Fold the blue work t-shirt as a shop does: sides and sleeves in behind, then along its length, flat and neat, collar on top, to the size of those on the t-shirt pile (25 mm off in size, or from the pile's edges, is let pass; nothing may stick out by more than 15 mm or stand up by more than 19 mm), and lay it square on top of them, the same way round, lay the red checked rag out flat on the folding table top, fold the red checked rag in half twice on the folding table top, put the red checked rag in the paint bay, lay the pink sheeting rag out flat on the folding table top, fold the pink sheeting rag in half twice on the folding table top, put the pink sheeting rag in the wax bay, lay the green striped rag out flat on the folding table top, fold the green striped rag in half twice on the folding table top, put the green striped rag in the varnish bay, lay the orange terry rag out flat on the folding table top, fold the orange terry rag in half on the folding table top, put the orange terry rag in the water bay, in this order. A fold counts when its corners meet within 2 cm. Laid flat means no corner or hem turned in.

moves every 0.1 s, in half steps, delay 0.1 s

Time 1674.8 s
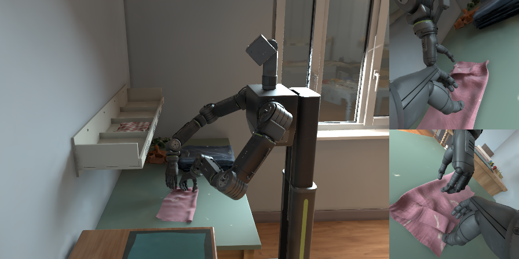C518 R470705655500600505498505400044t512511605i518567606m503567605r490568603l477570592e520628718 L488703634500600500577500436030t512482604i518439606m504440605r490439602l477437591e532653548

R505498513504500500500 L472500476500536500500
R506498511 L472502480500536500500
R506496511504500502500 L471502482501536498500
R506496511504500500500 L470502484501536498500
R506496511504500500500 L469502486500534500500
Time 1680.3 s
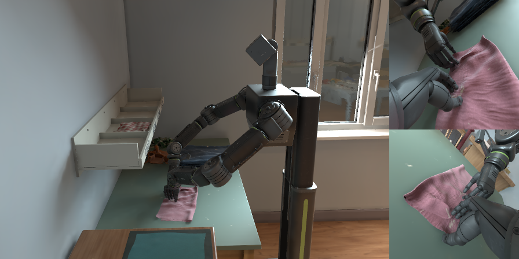C518 R472712661500599511498511401044t512511605i518567605m503567605r490568603l477570592e521630718 L470713630500600500536500407022t513476604i518443605m504441605r490442602l477439592e519641553

Rm500501500 Lt500508501i500494501m499496501
Lt500507501i500494501
L503506499t500507501m499496501
Lt500507501
Ri500501500 Lt500508501i500494501
Lm500497501
R502500501 Li501494500
R502500505 L501504498t500508500
R502502510 Lt500509500i501494500
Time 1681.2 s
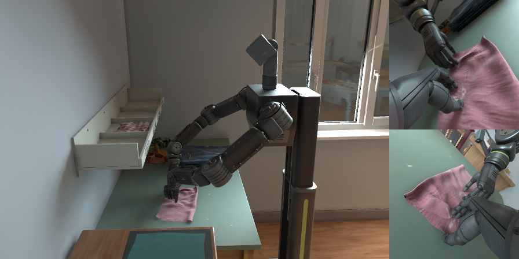C518 R472712661500599511498511401045t512511605i518568606m503568605r490568603l477570592e521630718 L470713630500600500536500407029t513480604i518438605m503440605r490439602l477437591e519641553

R503502512
R502502514i500499500 L504504497t500507501
R501502516m500499500 Lt500504501i500498501
R501502516 Lt500502501
R501502516 Li499500501
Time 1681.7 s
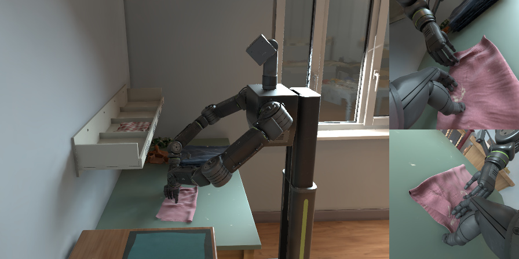C518 R472712664500599510498510401045t512511605i518568606m503568605r490568603l477570592e522630719 L470713630500600500536500407035t512485605i518436606m503439605r490439602l477437591e519641553

R503502517i500498499 Lt500501500i499500500m501497501
R503500517 Li499501500
R503500517 Lt501500500
R501500516 Lt501499500i500502500m500498501
R501502516i500501501
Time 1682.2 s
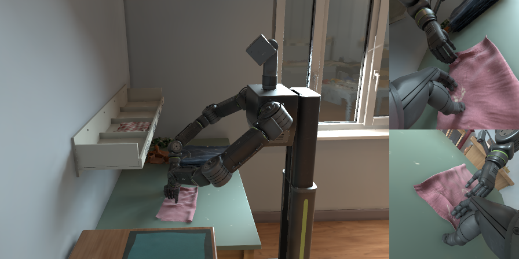C518 R472712668500599511498511401044t512511605i518567605m503568605r490568603l477570592e524630721 L470713630500600500536500407035t512485605i518437606m504439605r490439602l477437591e519641553

R501502516 Lt501498500i500503500
R502502514
Lt501498500
Lt501498500i500504499
Ri500497500 Lt500498500m500499501
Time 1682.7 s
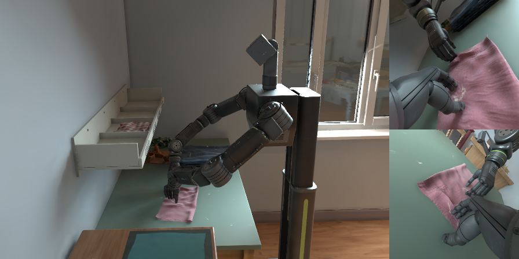C518 R472712670500599510498510401045t512511605i518570606m503567605r490568603l477570592e524630722 L470713630500600500536501407033t513483605i518438606m504439605r490439602l477437591e519641553

R501502503i500496500 Lt500498500i500504499
Lt500498500i500501500
Ri500495500m500500501 Lt500498500i500499501
hold
R502502501 Li500499500m499500500
hold
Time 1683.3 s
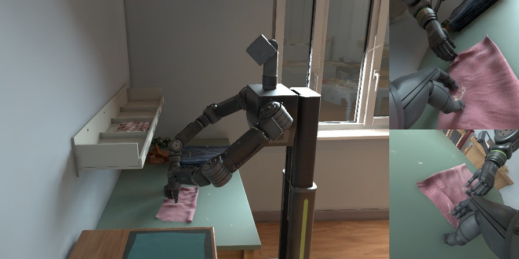C518 R472712670500599510498510401043t512511605i518566606m503568606r490568603l477570592e525630722 L470713630500600500536500407030t513482605i518441605m503439605r490439602l477437591e519641553

Ri499498499 Li500498499
R502498501 Li500498500
R502494501i500500499 L501506498i500499500
R503486499i500503501m500499500
R501478498
R502472492m500500499 L503504499t500498499
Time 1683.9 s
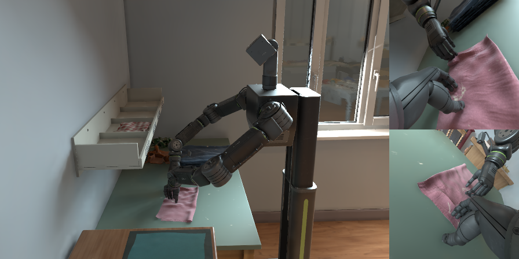C518 R472710670500599511498511401044t512511605i517567606m503567606r490568603l477570592e525629723 L470713630500600500536500407031t513482605i518439605m503439605r490439602l477437591e519641553

R502472486497500501500 Lm500500501
R504474478496500500500
R505478471494500499500
R506484468492500498500 Lm501500501
R506490468491500500500 Lt500501501
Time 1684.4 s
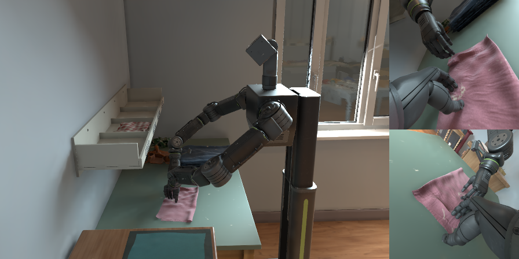C518 R473706666500600508498508400044t512511605i517567606m503568605r490568603l477570592e525627724 L470713630500600500536500407028t513480604i518440605m503440605r490439602l477437591e519641553

R506494472 L504506497
R506498478496500500500 Lm500499501
R504498486 L504506497t499502500
hold
L504504497
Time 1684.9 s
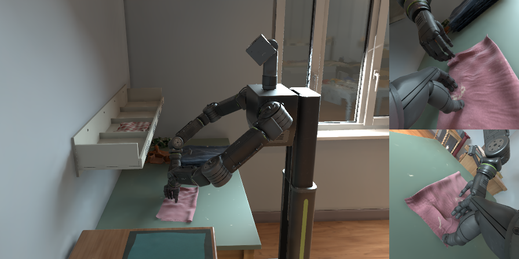C518 R474705662500600504498504400044t512511605i517567606m503568605r490568603l477570592e524628723 L470713630500600500536500407029t513481604i518440605m503440605r490439602l477437591e519641553

hold
Lt499502500
L504506497m500498501
hold
R500500500
R497500505502500501500 L504504497t500502501
R496500509504500500500
R495502515506500501500
R495506520509500500500 L502506496
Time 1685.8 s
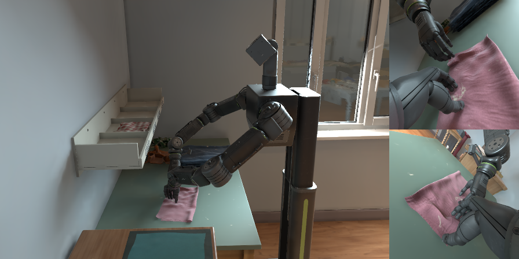C518 R473706664500600507498507400044t512511605i517567606m503568605r490568603l477570592e524628723 L470713630500600500536500407030t512481605i518439605m503439605r490439602l477437591e519641553

R494510522509500500500
R496516518
R497522512504500500500 L504504497
R500524504
R502522501502500501500 Lt500503500
